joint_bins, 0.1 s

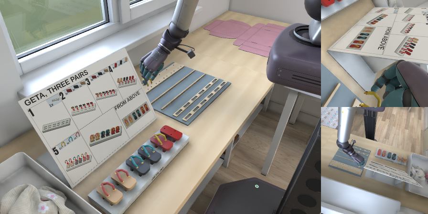R joints -11 72 -24 88 -77 -56 6, 593 57 108, 35 -1 -94, 10 99 3, 18, tips 15 23 124, 15 68 126, 7 44 68, -10 41 61, -21 40 55. Torso joints 864. Base. Camera 58 839 703, 41 -67 -61, -85 -52 0

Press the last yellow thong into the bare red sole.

125 125 129 143 137 126 115 8 128 128 128 128 128 128 128 128 128 128 128 128 128 128 128 128 128 128 128
